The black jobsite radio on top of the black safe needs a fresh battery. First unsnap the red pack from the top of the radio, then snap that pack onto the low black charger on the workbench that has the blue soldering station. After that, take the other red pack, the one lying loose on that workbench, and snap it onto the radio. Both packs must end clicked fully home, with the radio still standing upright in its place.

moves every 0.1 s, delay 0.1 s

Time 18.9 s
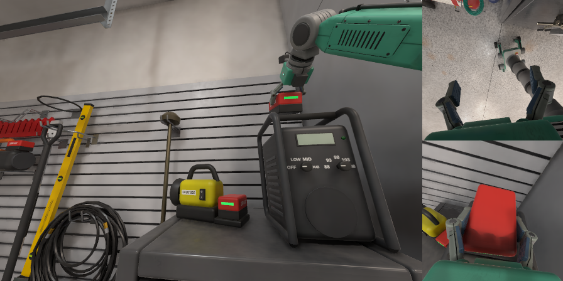C485 R573430363510536593599501490078e591477267 L429584281499600499597501525116e410474217 E486484

B445531554
R495496496501500500500 B441531557
R503498500 B441531557
B445529554
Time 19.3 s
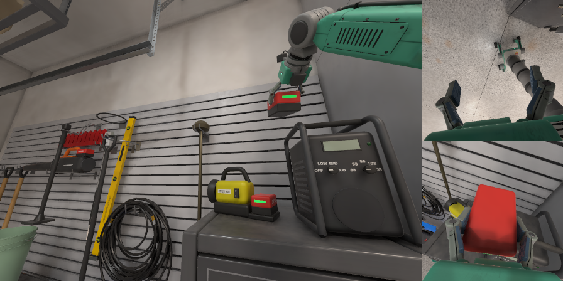C484 R571428362510535593599500490078e594477269 L430585281501600500597499525116e413475219 E486484

B451526549
B459522541
B468518532
B480512521
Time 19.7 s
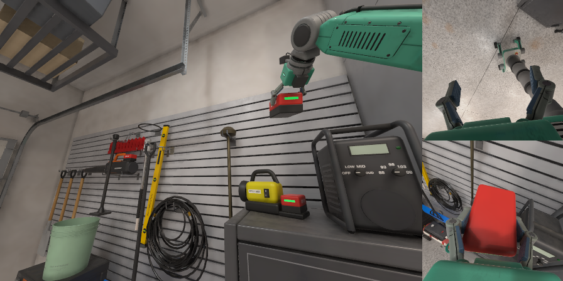C484 R573428363510534593599500490078e597478272 L431585283500600500597499525116e416475222 E486484

B491506510
B499503505
B502503507
B503505513
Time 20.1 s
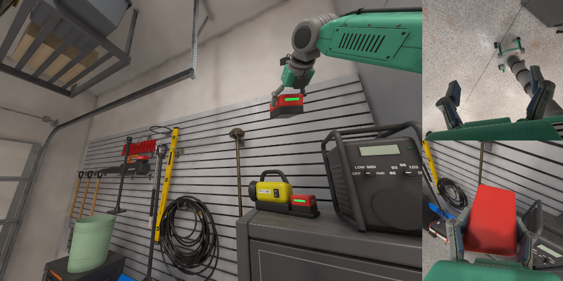C484 R574428364510535593599500490078e597478272 L432585283500600500597500525116e416475222 E486484

B503508519
B503511526
B504513532
B504515538
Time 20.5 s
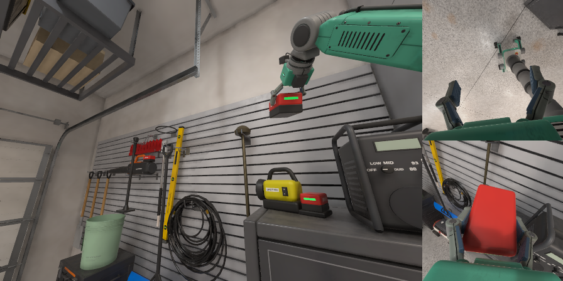C484 R573429363509535593599501490078e591478270 L430584282499600500597501525116e411475218 E486484

B505517543
B505518548
B506520553
B506522558
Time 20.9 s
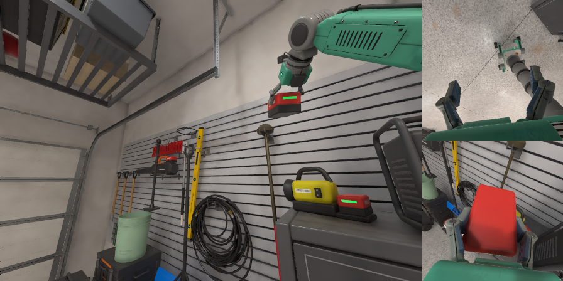C484 R572429363510535593599500490078e593478269 L430585282500600500597500525116e413475219 E486484

B507524563
B507526568
B507528571
B507529574
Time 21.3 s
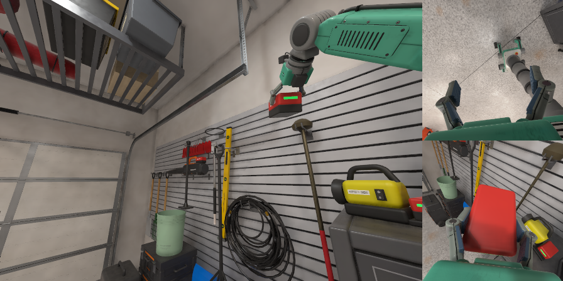C484 R573429363510535593599501490078e593478269 L430585282500600500597500525116e412475219 E486484

B508530578
B508532581
B509533584
B509533586
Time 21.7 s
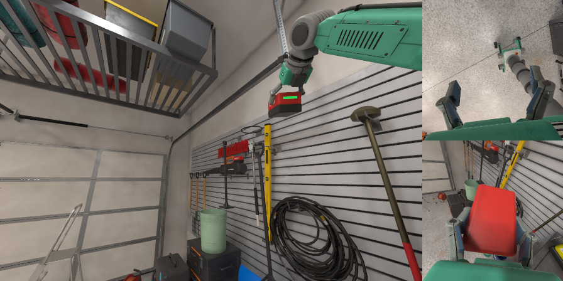C484 R572429363510535593599500490078e593478269 L430585282500600500597500525116e412475219 E486484

B508533587
B508535588
B509535589
B509535590
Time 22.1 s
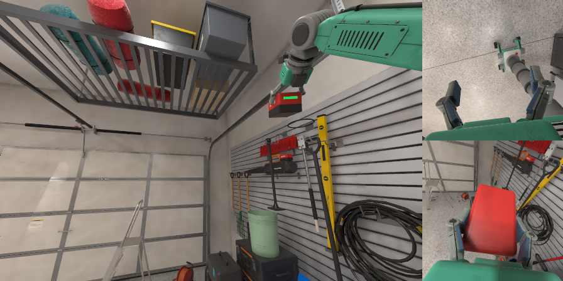C484 R572429363510535593599500490078e593478269 L430585282500600500597500525116e413475219 E486484

B508535590
B508535590
B509535589
B509535588
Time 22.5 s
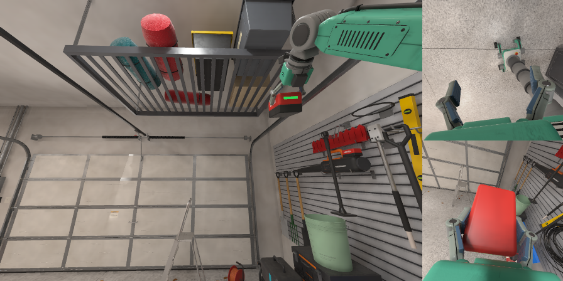C484 R573429363510535593599500490078e594478269 L430585282500600500597500525116e413475219 E486484

B508534586
B508532584
B508532582
B508531580
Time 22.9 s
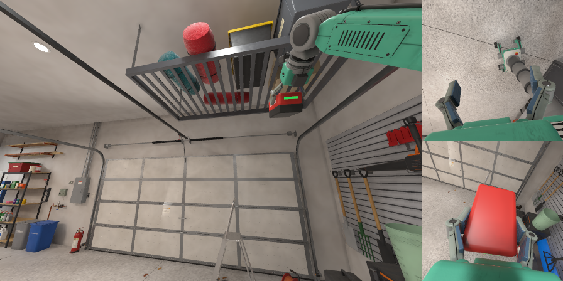C484 R573429363510535593599500490078e594478269 L431585282500600500597500525116e414475219 E486484

B507529576
B507528573
B507527568
B507525564
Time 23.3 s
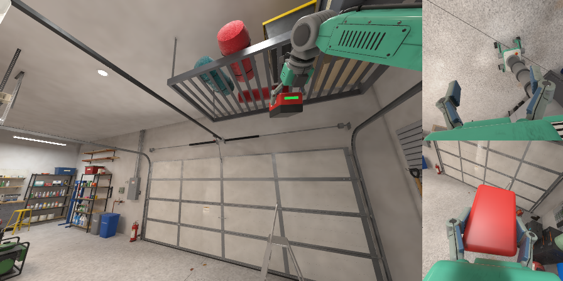C484 R573429363510535593599500490078e595478269 L431585282500600500597500525116e414475219 E486484

B506523560
B506521556
B506519550
B505517545
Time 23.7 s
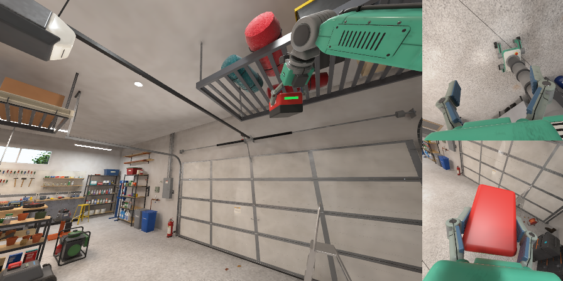C484 R573429363510535593599500489078e595478269 L431585282500600500597500525116e414475220 E486484

B504516540
B504513534
B503511528
B503509522
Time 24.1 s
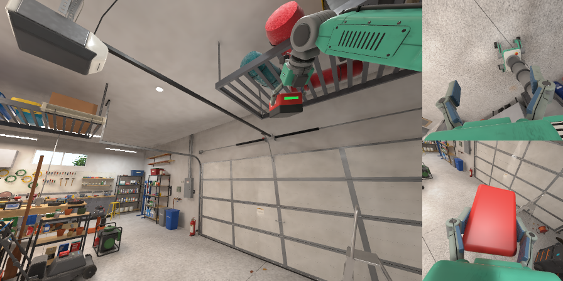C484 R573428363510535593599500489078e595478270 L431585282500600500597500525116e414475220 E486484

B502506516
B501503510
hold
hold
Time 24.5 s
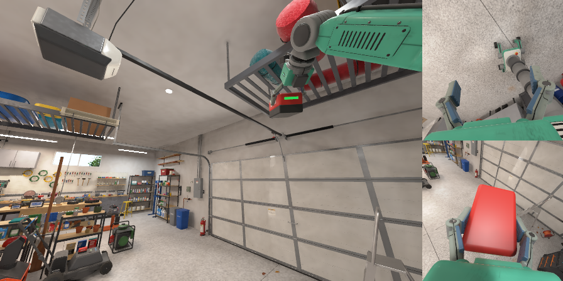C484 R573428363510535593599500490078e596478270 L431585282500600500597500525116e415475220 E486484

hold
hold
hold
hold
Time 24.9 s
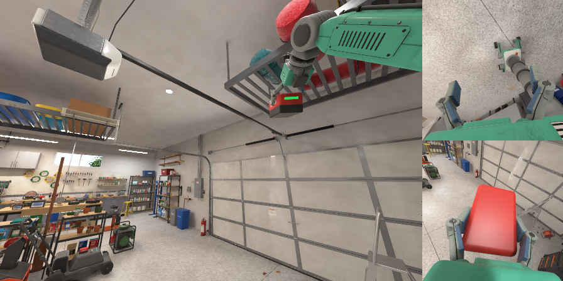C484 R573429363510535593599500490078e595478270 L431585282500600500597500525116e414475220 E486484

hold
hold
hold
hold
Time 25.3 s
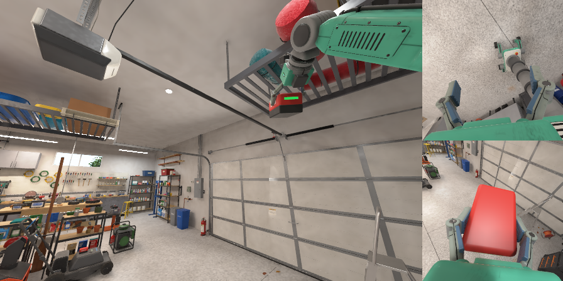C484 R573429363510535593599500490078e594478270 L431585282500600500597500525116e414475220 E486484

hold
R496504496
R494512496500499500500
R492524495499499500500e526508501
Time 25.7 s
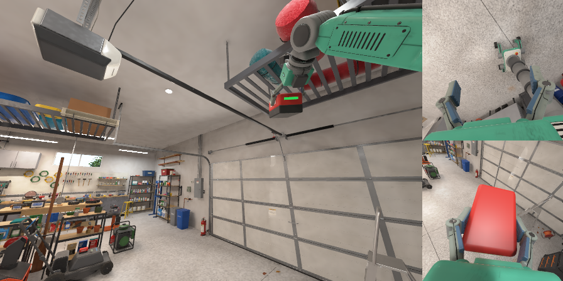C484 R573430363510535593599500490078e596478269 L431585282500600500597500525116e414475220 E486484

R490534493498498500500e534514507
R487544493498498500500e538520514
R486548494497498500500e534524520
R484551495497498500500e529528527
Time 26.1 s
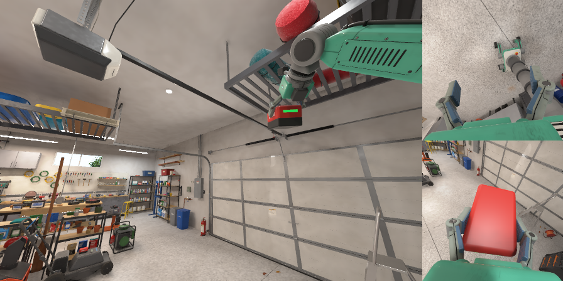C484 R569444362508536593600500491078e609483271 L431585282500600500597500525116e414475220 E486484

R483551496497498500500e524530530
R484550495497498500500e520528526
R485549493497498500500e518523517
R485550491497498500500e517519510
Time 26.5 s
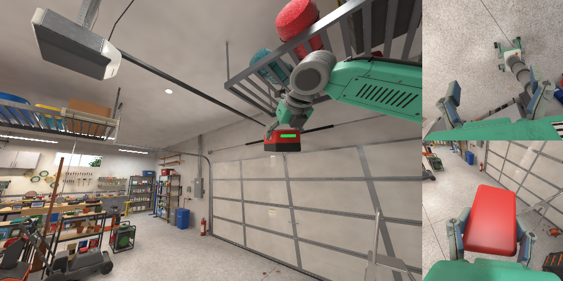C484 R563466360506540591600500494078e620495281 L431585282500600500597500525116e414475220 E486484

R485551491497498500500
R486551493497498500500
R485549495497498500500
R484548496498498500500e506515511
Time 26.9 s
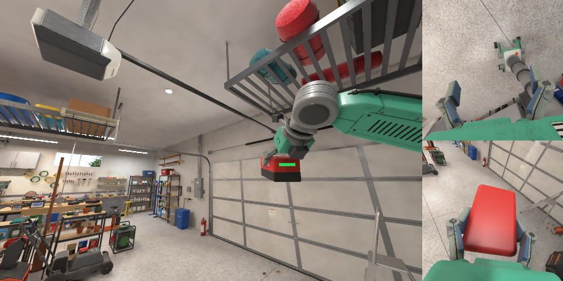C484 R557488358503543590600500497078e627502284 L431585282500600500597500525116e413475220 E486484

R484547495498498500500
R484549495497497500500
R484548495497497500500
R484549493498497500500e501513513
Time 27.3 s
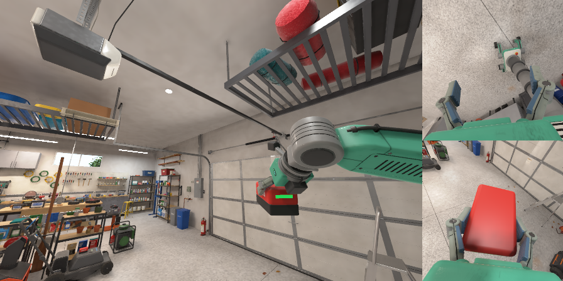C484 R552507357501546589600500499078e629507287 L430585282500600500597500525116e413475220 E486484

R484548491498496500500e500514514
R484548492498496500500e498510511
R484548494498496499500
R483550494498496499500
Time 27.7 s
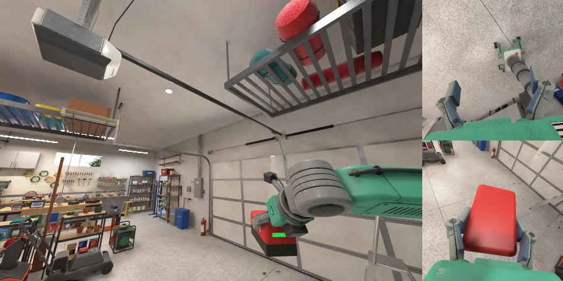C484 R545531356496549587600500505078e630512292 L431585282500600500597500525116e414475220 E486484

R483551493497496500500
R484552492497496500500e491513519
R485551492498496500500e490516521
R485550493498496499500e487516522
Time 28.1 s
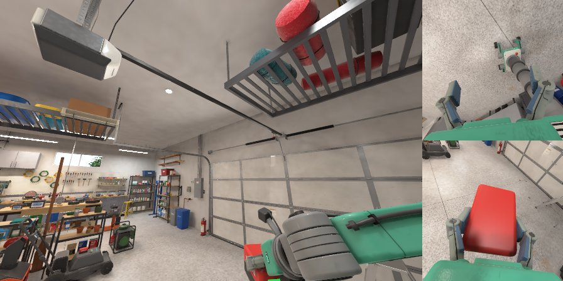C484 R539554354491552585599500511078e626515298 L431585282500600500597500525116e414475220 E486484

R484548494498496499500
R482547492498496500500
R483548490498496500500e481518522
R484548490498496499500e481522523
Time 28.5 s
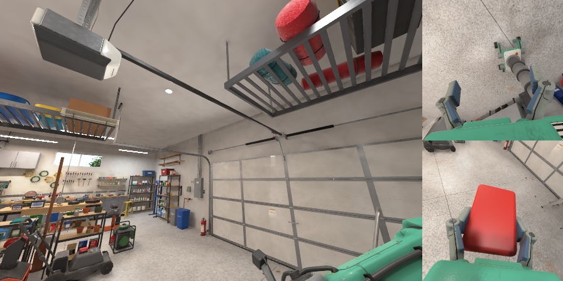C484 R532576352487555583599500516078e620521307 L431585282500600500597500525116e414475220 E486484

R486548492498496499500e481524522
R487545492498496500500e482524519
R489540491498497500500e484521516
R492529492499498500500e488517512
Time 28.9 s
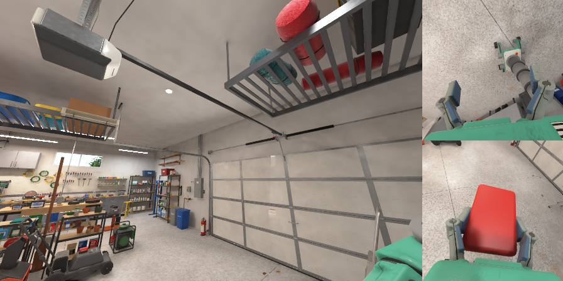C484 R527596349483557580598499522078e612531316 L431585282500600500597500525116e414474220 E486484

R495517494499498500500
R497506496
R499500498
R500497498
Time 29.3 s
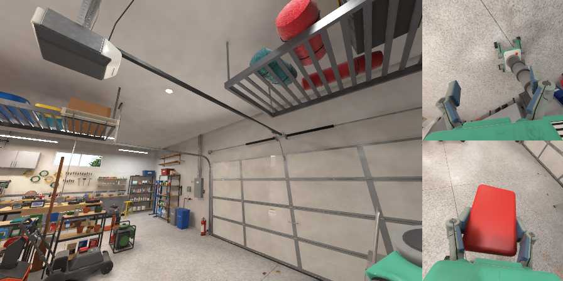C484 R524606348480559578597500524078e608536320 L431584282500600500597500525116e414474219 E486484

hold
hold
hold
hold
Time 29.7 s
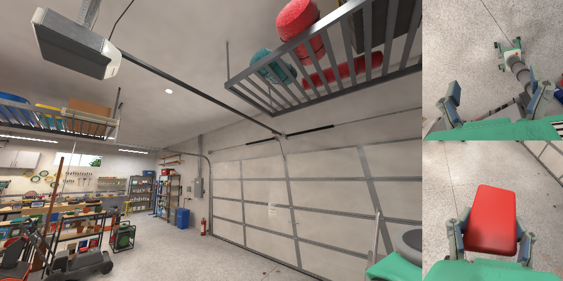C484 R524606348480559578597500524078e608536320 L431584282500600500597500525116e414474219 E486484

R500497499
hold
hold
hold
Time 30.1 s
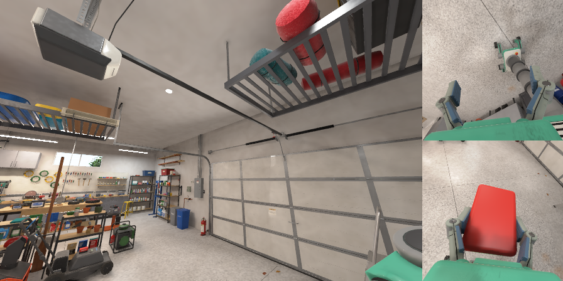C484 R525606348480559578597500524078e608536320 L431584282500600500597500525116e414474219 E486484

E503508
E512532
E525566
E537598
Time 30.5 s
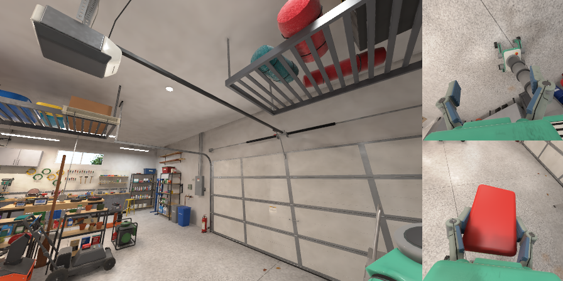C486 R526606348481559578597500523078e610535318 L431584282500600500597500524116e414474220 E486486

E544615
E543614
E535592
E522558
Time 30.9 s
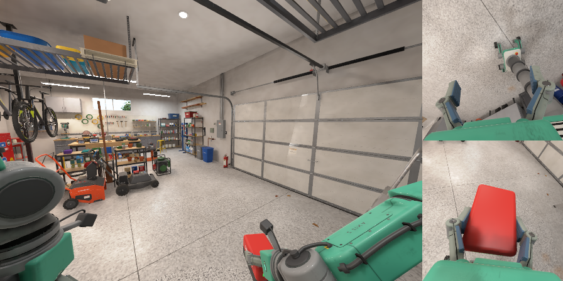C511 R546595340494559580600500507078e623524297 L442573291500600500600500508116e414463233 E496510

hold
hold
hold
hold
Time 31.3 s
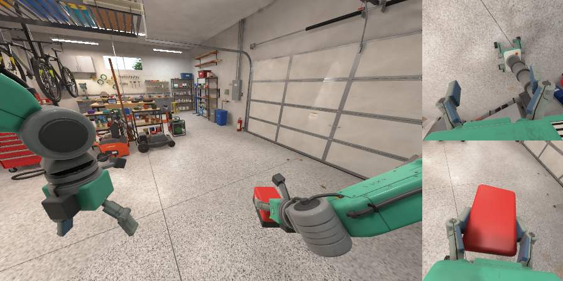C522 R554589337501559581600500499078e628519289 L447567296500600500600500500116e415457240 E500522

hold
hold
hold
B502500500
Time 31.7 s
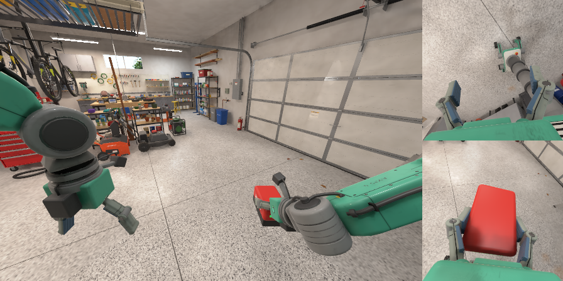C522 R555589337501559581600500499078e629519288 L447567297500600500600500500116e415457240 E500522

B507500500
B512499501
B516499501
B520498501
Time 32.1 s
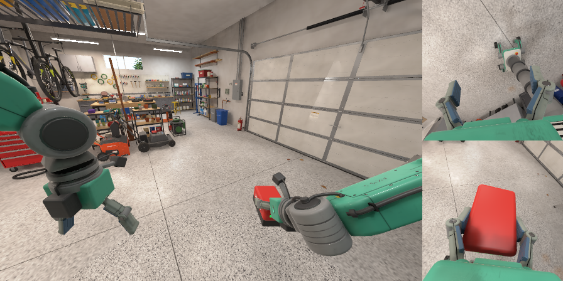C522 R555589338501559581600500499078e629519289 L447567297500600500600500500116e415457241 E500522

B525498501
B529498502
B533498502
B538498502
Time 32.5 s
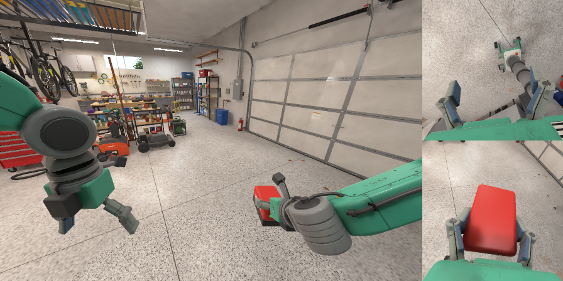C522 R555589337501559581600500499078e629519289 L447567297500600500600500500116e415457241 E500522

B542497502
B546497502
B549497503
B553497503
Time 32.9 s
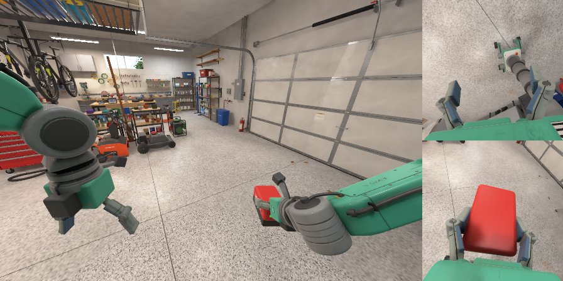C522 R555589337501559581600500499078e629519289 L447567297500600500600500500116e415457241 E500522

B556496503
B560496503
B563496503
R500497499 B565496503
